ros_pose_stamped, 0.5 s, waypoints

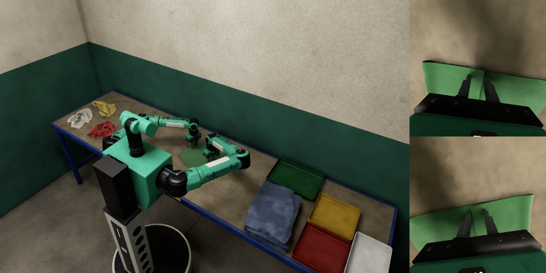R 596 -107 34, -5 1 -100, -95 32 5, 30. L 659 96 34, -5 1 -100, 95 -32 -5, 30. Base. Camera -646 -925 1470, 64 45 -63, 57 -82 0
right_pose: {position: {x: 0.5960, y: -0.1073, z: 0.0338}, orientation: {x: 0.583, y: -0.812, z: -0.020, w: 0.016}}
right_gripper: {position: 0.0297}
left_pose: {position: {x: 0.6590, y: 0.0957, z: 0.0342}, orientation: {x: -0.812, y: -0.583, z: 0.017, w: 0.020}}
left_gripper: {position: 0.0301}
base: {forward: 0.0000, left: 0.0000, turn_left: 0.000}

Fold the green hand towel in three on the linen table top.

right_pose: {position: {x: 0.5961, y: -0.1073, z: 0.0218}, orientation: {x: 0.583, y: -0.812, z: -0.020, w: 0.016}}
left_pose: {position: {x: 0.6592, y: 0.0955, z: 0.0220}, orientation: {x: -0.812, y: -0.583, z: 0.017, w: 0.020}}
base: {forward: 0.0001, left: 0.0000, turn_left: 0.000}
